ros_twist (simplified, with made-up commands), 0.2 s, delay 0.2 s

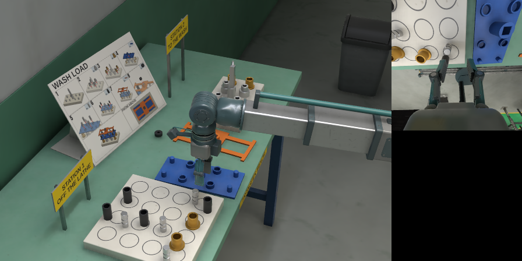R 787 98 96, 0 -1 -100, -9 -100 1, 44. Base. Camera 464 1264 1138, 23 -77 -59, -96 -28 0

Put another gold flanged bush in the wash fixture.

twist: {linear: {x: -0.003, y: 0.138, z: -0.029}, angular: {x: 0.00, y: 0.00, z: 0.00}}
gripper: {position: 0.044}
cmd_vel: {linear: {x: 0.000, y: 0.000}, angular: {z: 0.00}}
